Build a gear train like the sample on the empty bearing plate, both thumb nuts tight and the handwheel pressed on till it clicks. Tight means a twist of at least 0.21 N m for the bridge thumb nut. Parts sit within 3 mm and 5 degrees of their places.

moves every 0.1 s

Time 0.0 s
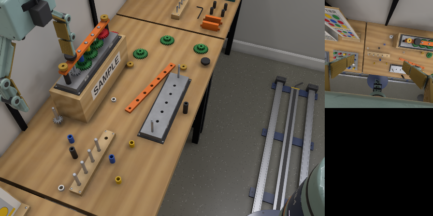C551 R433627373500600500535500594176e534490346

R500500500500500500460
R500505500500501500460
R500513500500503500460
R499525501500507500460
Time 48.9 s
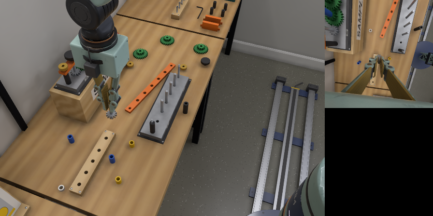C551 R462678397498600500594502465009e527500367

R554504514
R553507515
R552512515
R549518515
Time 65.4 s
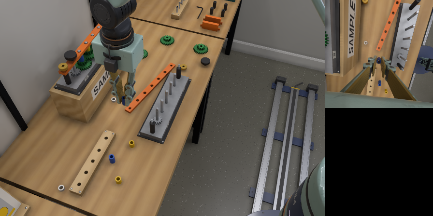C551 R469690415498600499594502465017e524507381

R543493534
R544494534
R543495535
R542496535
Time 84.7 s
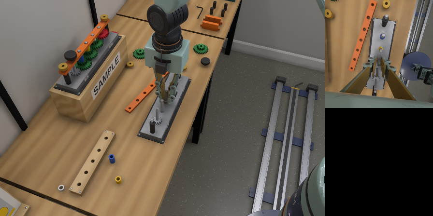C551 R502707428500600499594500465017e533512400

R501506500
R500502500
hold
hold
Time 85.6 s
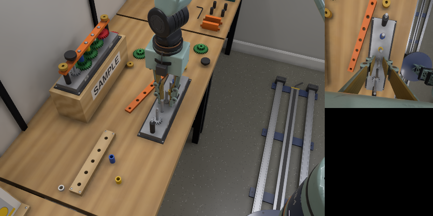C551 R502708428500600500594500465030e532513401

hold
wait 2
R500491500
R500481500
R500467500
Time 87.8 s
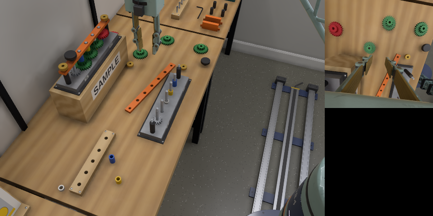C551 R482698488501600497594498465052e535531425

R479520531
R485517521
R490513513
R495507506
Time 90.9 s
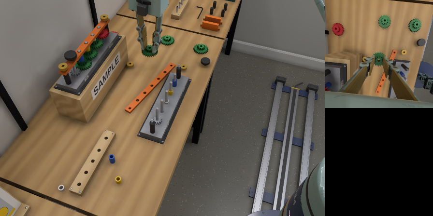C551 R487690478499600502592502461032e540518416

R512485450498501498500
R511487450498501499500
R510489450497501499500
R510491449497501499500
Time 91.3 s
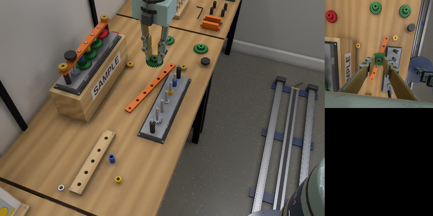C551 R492684457499600502592502460032e543506403

R509492448
R508494448498501499500
R508496447
R507499449498501499500
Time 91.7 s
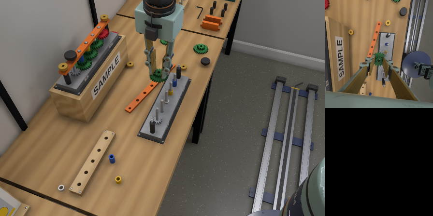C551 R496681434499600502591502458032e545498390

R506502453
R504508463497501499500
R502513475
R501515488
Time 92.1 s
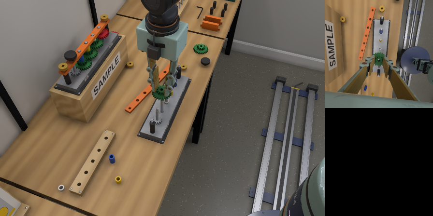C551 R498684418500600501590501457032e543496383

R500514496
R500509500
hold
hold
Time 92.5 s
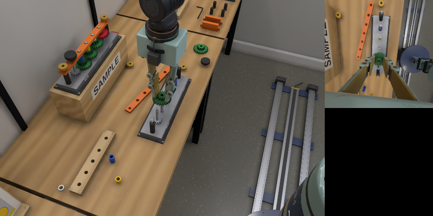C551 R498688417500600499590500457032e540498385

hold
R500504500
R500509499
R500516500
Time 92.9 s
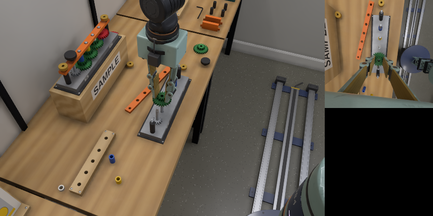C551 R498690417500600499590500457032e539499386

R500521500
R500525500
R500526500
R500521500
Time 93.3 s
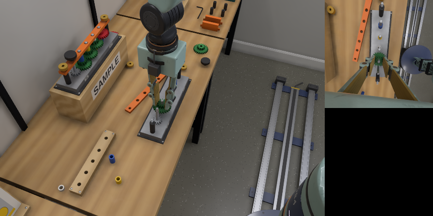C551 R498700417500600499590499457032e533506391

R500515500
R500510500
R500508500
R500504500
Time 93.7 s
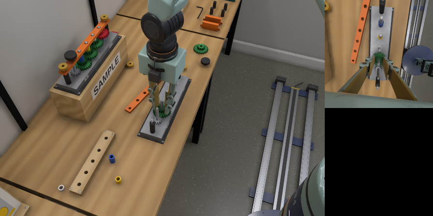C551 R498705417500600500590500457032e530510393

hold
R500501500
hold
hold
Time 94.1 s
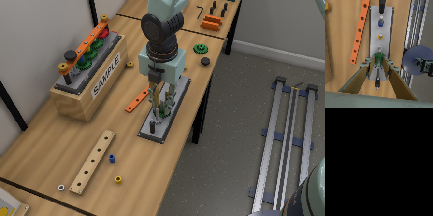C551 R498706417500600500590500457032e530510393

R500501500500500500514
R500501500500500500513
hold
hold
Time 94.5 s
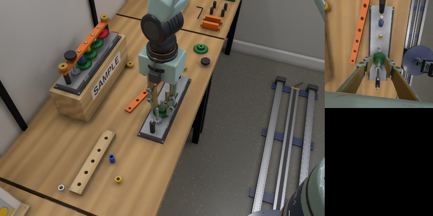C551 R498706417500600500590500457046e530510394

hold
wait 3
R500491500
R500482501
R502470505
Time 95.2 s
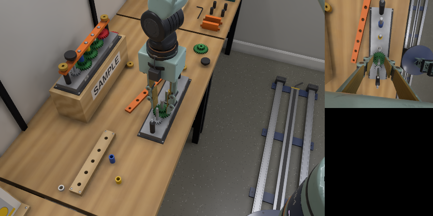C551 R498703417500600500590500457046e532507392

R503465513500499500506
R507466527
R510474540500499499500
R512484549500499499500
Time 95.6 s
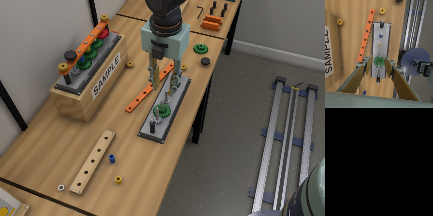C551 R501688428499600500591501458051e543500391

R512491551
R510497554500499500500
R509501554
R508504554501499499500
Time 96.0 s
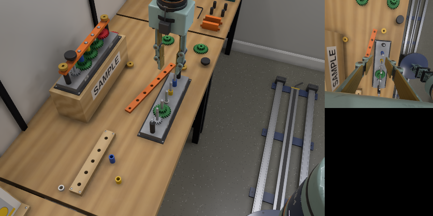C551 R505686450499600498592500460052e549503403

R506506554502498499500
R504508554
R503509555
R502511554502499500500
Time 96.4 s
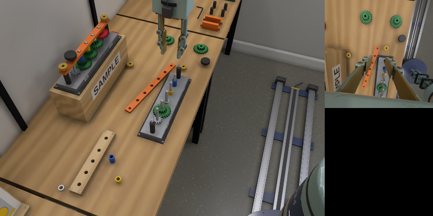C551 R507688473500600498592499461052e551511416

R501514554
R500515553503499500500
R498516553
R496517552503499501500
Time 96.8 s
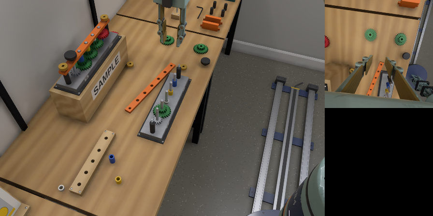C551 R507694496501600498593499463052e551524430

R495519551502498501500
R495520544
R496521537
R497518524
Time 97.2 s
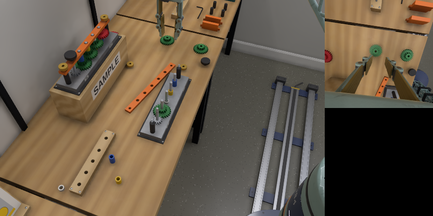C551 R505702515500600497593499465052e550538442

R498514514
R498508505
hold
R500501500502499500500
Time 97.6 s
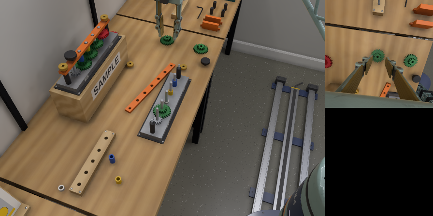C551 R504705518500600498593499465052e549542444

hold
hold
R498505504500501500500
R496509508500502500500
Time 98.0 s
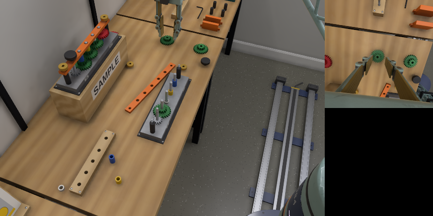C551 R504706519500600500594500465052e549542444

R497513507500503500500
R499512503
R500507500
hold
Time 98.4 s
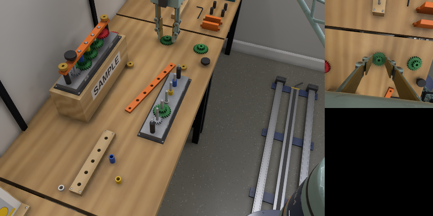C551 R504710521500600499593499462052e548547446

hold
R500500500500501500460
R500501500500501500460
R500500500500500500460
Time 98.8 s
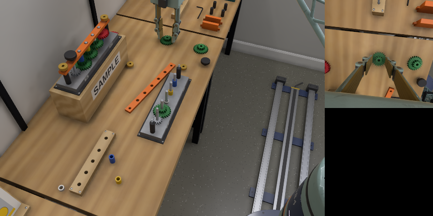C551 R504711521500600500592500462052e548546446

hold
R500500501500500500460
R500500501500500500490
R500500500500500500490
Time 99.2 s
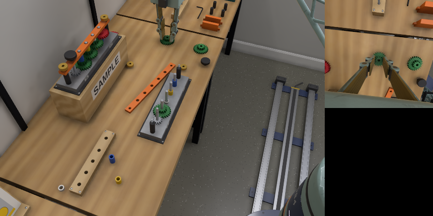C551 R504711521500600500592500462033e548546446

R500500499500500500490
hold
hold
hold
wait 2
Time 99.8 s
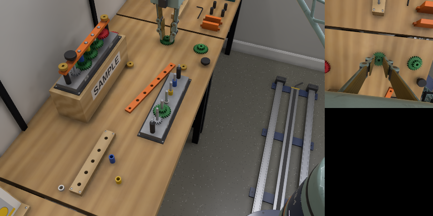C551 R504711521500600500592500462032e548546446

R500492499
R500484496
R500475483
R499473470
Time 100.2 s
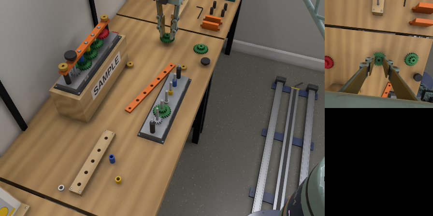C551 R504705518500600500592500462032e549541443

R499474458500501500500
R499478452
R499481449498501499500
R499482449
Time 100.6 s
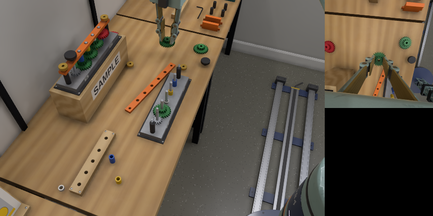C551 R503695499499600503592502461032e549524429

R498485448497501499500
R499487448497501499500
R499488448
R499488448497501499500
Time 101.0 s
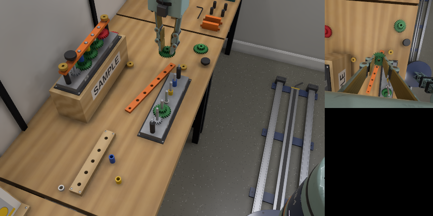C551 R503688474499600502591502459032e549512416

R499489446
R498491447498501499500
R498492447
R498494447
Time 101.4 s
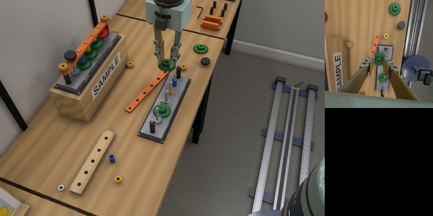C551 R502685451500600502591501458032e548503402

R499496447497501499500
R499498450
R499502457
R499506467498501500500
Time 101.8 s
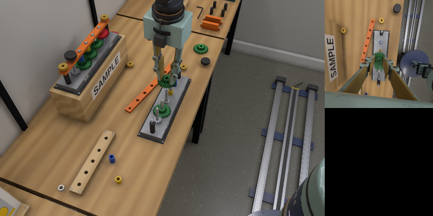C551 R502684431500600502590501457032e546498391

R499510481
R500512492
R500509499
hold
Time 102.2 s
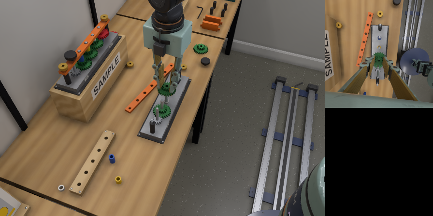C551 R502688428500600500590500456032e543499391

hold
hold
R499504500
R499508500
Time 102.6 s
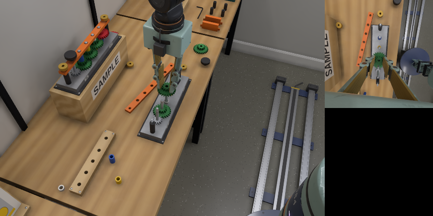C551 R502689428500600500590500456032e543500391

R499514500
R500517500
R500521500
R501522500
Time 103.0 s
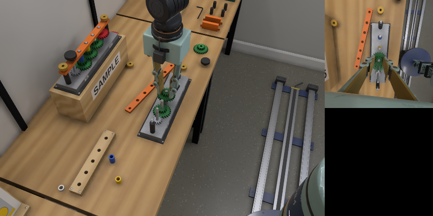C551 R502697428500600500590499456032e539504395

R500518500
R500512500
R500509499
R500508500
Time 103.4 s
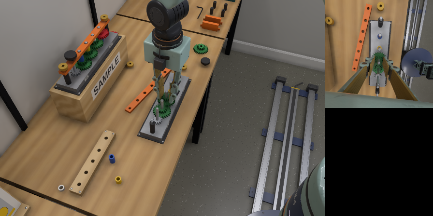C551 R502703428500600500590500456032e535508398

R500504500
hold
hold
R500501500500499500514
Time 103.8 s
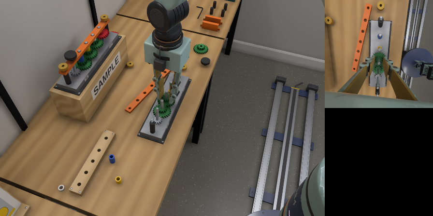C551 R502703428500600500590500457032e535509398

R500501500500499500513
R500501500500500500500
hold
hold
hold
